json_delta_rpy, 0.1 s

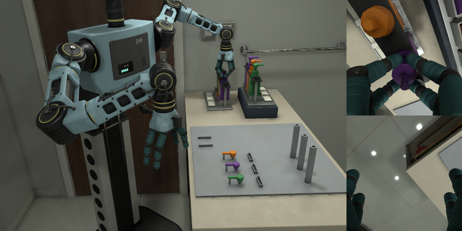R 471 -231 247, 0 0 -100, 0 100 0, 112, tips 19 -66 131, 19 66 131, -19 66 131, -19 -66 131. L 158 630 183, 0 0 -100, 99 16 -1, 3, tips 19 9 130, 19 -10 130, -19 -10 130, -19 10 130. Base. Camera 980 -804 720, -58 69 -43, 78 63 -4

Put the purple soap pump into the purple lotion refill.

{"left": {"position": {"x": -0.2, "y": -0.8, "z": 0.1}, "grip": 0.00}}
